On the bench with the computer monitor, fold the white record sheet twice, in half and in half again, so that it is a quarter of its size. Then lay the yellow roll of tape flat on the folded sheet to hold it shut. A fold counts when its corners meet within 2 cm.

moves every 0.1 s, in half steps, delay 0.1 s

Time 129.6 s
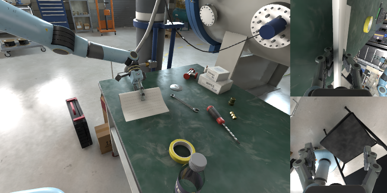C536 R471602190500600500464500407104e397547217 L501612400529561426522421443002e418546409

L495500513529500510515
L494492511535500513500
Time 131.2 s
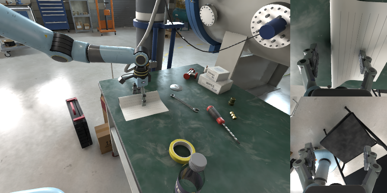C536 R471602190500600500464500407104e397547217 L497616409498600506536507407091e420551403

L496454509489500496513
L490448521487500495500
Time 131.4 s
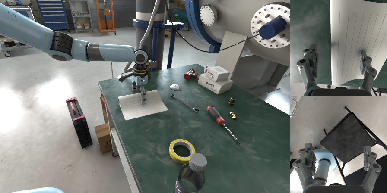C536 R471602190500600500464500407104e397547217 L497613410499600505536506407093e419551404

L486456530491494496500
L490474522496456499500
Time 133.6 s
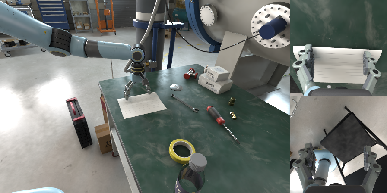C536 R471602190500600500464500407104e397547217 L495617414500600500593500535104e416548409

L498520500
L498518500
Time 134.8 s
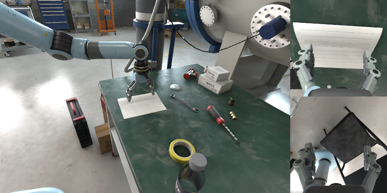C536 R471602190500600500464500407104e397547217 L499610403500600500593500536104e419550404

hold
L500518500
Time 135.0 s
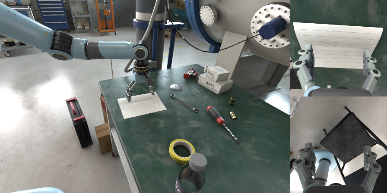C536 R471602190500600500465500407104e397547217 L499610403500600500593500536104e419550404

L500536498500502500500
L500538498
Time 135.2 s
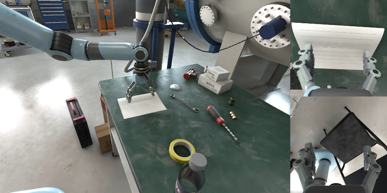C536 R471602190500600500464500407104e397547217 L499612403500600500594500535104e419551404

L500530500502502500500
L500524498
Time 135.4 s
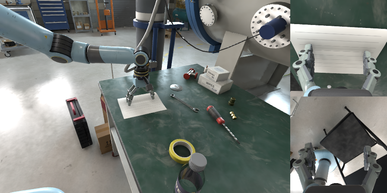C536 R471602190500600500464500407104e397547217 L499616402500600500594500535104e420552402

L498518498
L498512500
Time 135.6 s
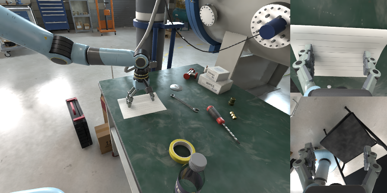C536 R471602190500600500464500407104e397547217 L499618402500600500594500534104e420553401

L498510500500500500490
L498510500500500498490
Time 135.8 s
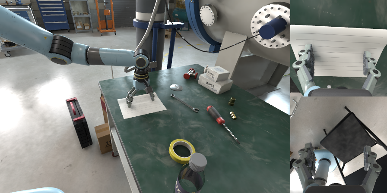C536 R471602189500600500464500407104e397547217 L499618402500600500594500534104e420553400

L498510500500500498490
L500510500500500500490
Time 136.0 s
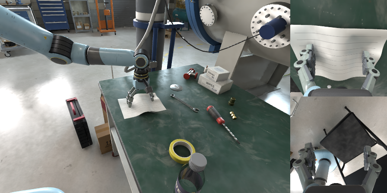C536 R470602189500600500464500407104e397547217 L499618402500600500594500534097e420553401

L500510502500500500490
L498510500500500498490
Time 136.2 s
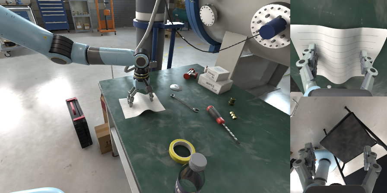C536 R471602189500600500464500407104e397547217 L499617402500600500594500534091e420553400

L496510501
L498510502500500500495
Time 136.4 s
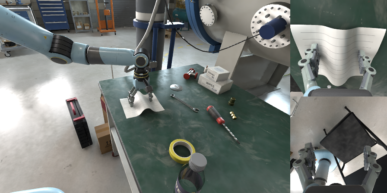C536 R471602189500600500464500407104e397547217 L499617402500600500594500534085e420553401

hold
L498512500502500500490
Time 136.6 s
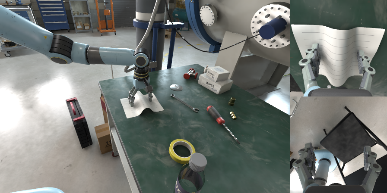C536 R471602189500600500464500407104e397547217 L499617402500600500594500534083e420553401

L498512500502500498490
L498512500500500498505
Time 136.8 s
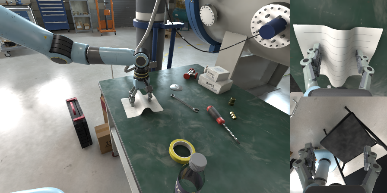C536 R471602189500600500464500407104e397547217 L499617402500600500594500534076e420553401

L500514502
hold
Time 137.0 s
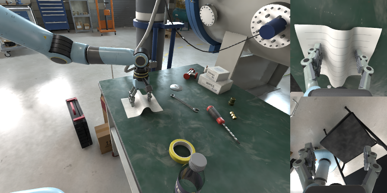C536 R471602189500600500464500407104e397547217 L499617402500600500594500534079e420553401

hold
L498510500500500500490
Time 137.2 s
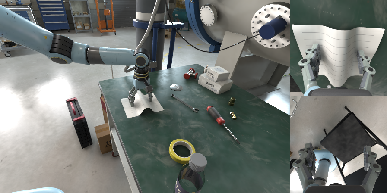C536 R471602189500600500464500407104e397547217 L499617402500600500594500534083e420553401

L498508500500500500490
L498506500500500500490
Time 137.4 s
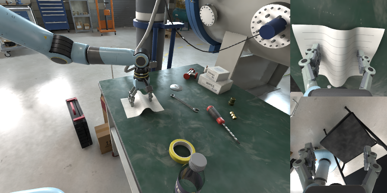C536 R471602189500600500464500407104e397547217 L499617402500600500594500534082e420553401

L496508501500500500490
L498506500500500500490
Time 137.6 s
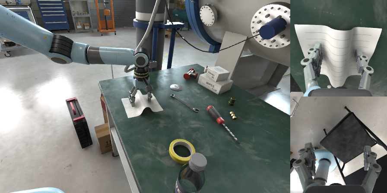C536 R471602189500600500464500407104e397547217 L499617402500600500594500534074e420553401

L498506500500500500490
L500506502500500500490
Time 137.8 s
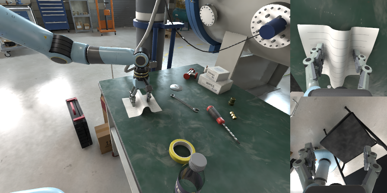C536 R471602189500600500464500407104e397547217 L499616402500600500594500534065e420553401

L498506502500498500490
L498506500500498500490
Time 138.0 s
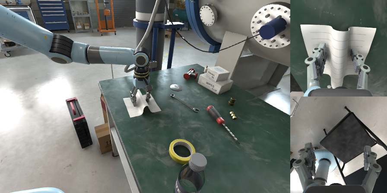C536 R471602189500600500464500407104e397547217 L499616402500600500594500534056e420552401

L498506500500500500490
hold
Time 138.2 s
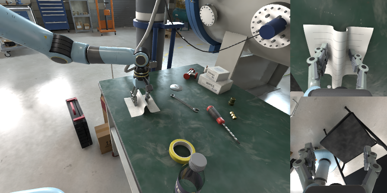C536 R471602189500600500464500407104e397547217 L499616402500600500594500534048e420552401

L500508500500500500497
hold
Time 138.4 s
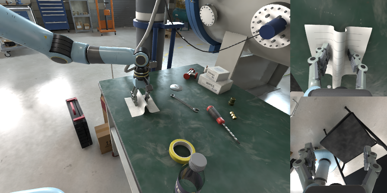C536 R471602189500600500464500407104e397547217 L499616402500600500594500534044e420552401

L498506500500500500490
L498502500
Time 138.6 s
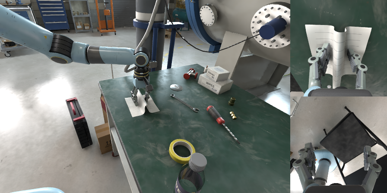C536 R471602189500600500464500407104e397547217 L499616402500600500594500534037e420552401

L498498500500500500490
L498490500500500498490
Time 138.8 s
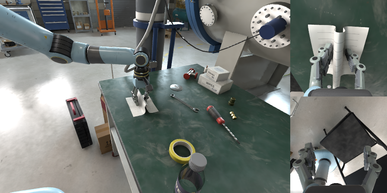C536 R471602190500600500464500407104e397547217 L499616402500600500594500534028e420552402

L498482500500500498490
L500482500500500500490
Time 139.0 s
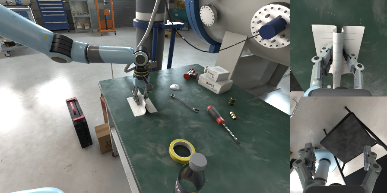C536 R471602190500600500464500407104e397547217 L499615402501600500594500534022e419552402

L500486500500500500491
L500488500500500500493
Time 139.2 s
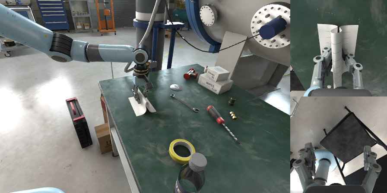C536 R471602190500600500464500407104e397547217 L499613402500600500594500534012e419552403

L500486502502500498495
L505480503505500487500
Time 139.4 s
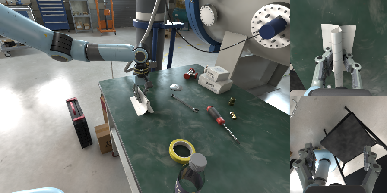C536 R471602190500600500464500407104e397547217 L499612402501600500594499534003e419551403

L509474506511500473500
L509474506511500467500
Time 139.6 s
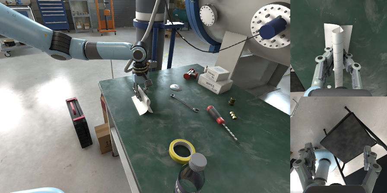C536 R471602190500600500464500407104e397547217 L500610403507600503594492534003e418551406

L509478504511500467500
L511482502511500467500
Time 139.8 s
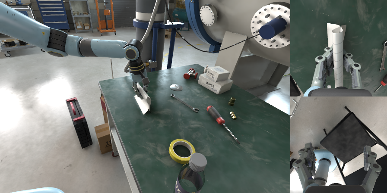C536 R471602190500600500464500407104e397547217 L501607403520598507592479533003e412549411

L511486502513500466500
L507486505513500466500
